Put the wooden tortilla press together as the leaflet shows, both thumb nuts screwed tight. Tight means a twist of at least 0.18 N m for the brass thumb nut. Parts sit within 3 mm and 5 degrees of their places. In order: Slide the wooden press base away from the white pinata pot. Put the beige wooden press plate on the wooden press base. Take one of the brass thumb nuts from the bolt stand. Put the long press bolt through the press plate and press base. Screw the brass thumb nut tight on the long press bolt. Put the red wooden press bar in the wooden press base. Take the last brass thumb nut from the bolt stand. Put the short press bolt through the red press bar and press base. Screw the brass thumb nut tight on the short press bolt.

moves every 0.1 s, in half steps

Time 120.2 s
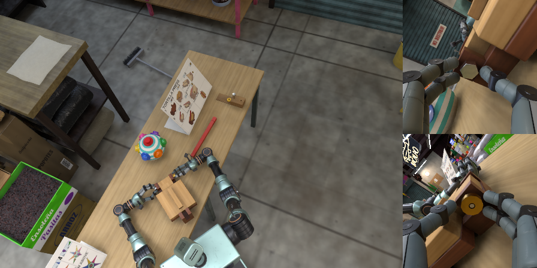C562 R409944418416500446464575556035t500473645i512526647m488525647e490931377 L376945397584501555522591466028t500522645i512478646m488478646e372934300

Lt500505501m500498501
Lm500499501
Lt500504501i500499500
Lm500498501
R501498499
R504496501 L499500496t500503501
R516494510 L487498487
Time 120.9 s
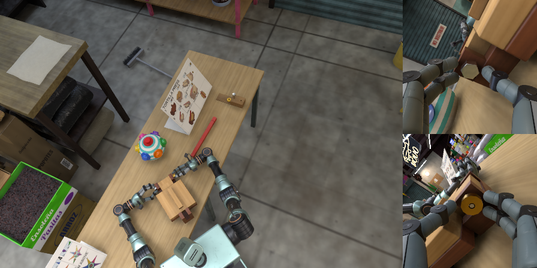C562 R409944418416500446464575556035t500473645i512526647m488525647e490931378 L376945397584501555522591466031t500525646i512477646m488477647e372934300

R527490515 L474492481
R528480514 L471480478t500501500
R526468514 L474466481t500498500m500501500
R524452512 L479450482
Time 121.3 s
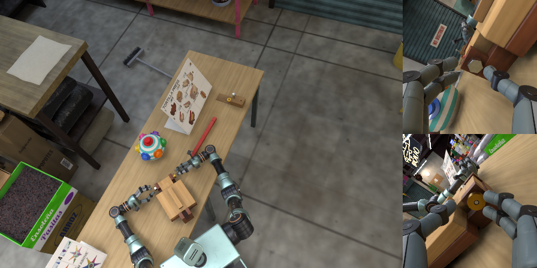C562 R415941422416500446464575556035t500473645i512526647m488525647e493930380 L371942393584501555522591465033t500527646i512477646m488476647e369934297

R521444510 L483444486t500497499
R513462504 L490462490
hold
hold
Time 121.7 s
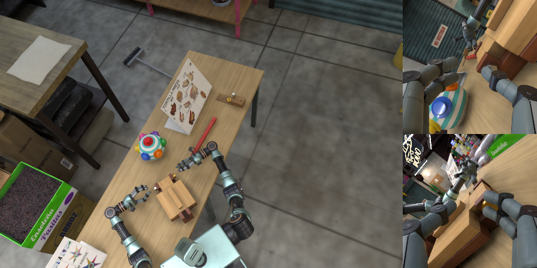C562 R417933423416500446464575556035t500473645i512526647m488525647e496929381 L368934391584501555522591465030t500524645i512477646m488477647e367934295

R501498499
L501496499
R503492497 L501490499
R500482497e496482501 L501482499e499480504
